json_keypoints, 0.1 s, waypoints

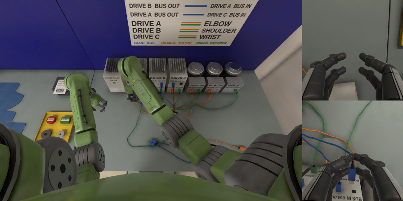R 470 91 986, 1 1 -100, -16 99 1, 0, tips 18 -2 146, 18 6 147, -18 11 146, -18 -15 146. L 423 306 950, 2 -1 -100, 18 98 0, 28, tips 19 22 146, 18 -22 146, -18 -23 147, -18 22 146. Base. Head 0 62. Camera 97 1 1646, 47 0 -88, 0 -100 0
{"right": {"points": [468.7, 89.6, 1106.4, 471.3, 81.1, 986.3, 468.1, 100.9, 986.5], "thumb": [18.4, -2.4, 146.0], "index": [18.4, 6.4, 146.8], "middle": [-18.4, 11.4, 145.7], "ring": [-18.4, -14.6, 146.4]}, "left": {"points": [419.8, 307.0, 1069.6, 426.9, 329.8, 949.6, 418.5, 282.9, 949.6], "thumb": [18.9, 21.7, 146.4], "index": [18.4, -21.9, 146.5], "middle": [-18.4, -22.7, 146.9], "ring": [-18.4, 22.3, 146.5]}, "base": [0.0, 0.0, 0.000], "head": [0.002, 1.080]}

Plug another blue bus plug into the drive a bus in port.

{"right": {"points": [470.0, 95.9, 1104.6, 472.8, 85.7, 984.6, 471.1, 106.3, 984.6], "thumb": [18.4, 29.1, 122.9], "index": [18.4, -37.6, 111.3], "middle": [-18.4, -31.2, 115.1], "ring": [-18.4, 30.4, 114.8]}, "left": {"points": [419.7, 307.2, 1069.5, 426.8, 329.9, 949.5, 418.4, 283.0, 949.6], "index": [18.4, -21.6, 147.0], "middle": [-18.4, -22.7, 147.1], "ring": [-18.4, 22.9, 146.0]}, "base": [0.3, -0.1, 0.001]}
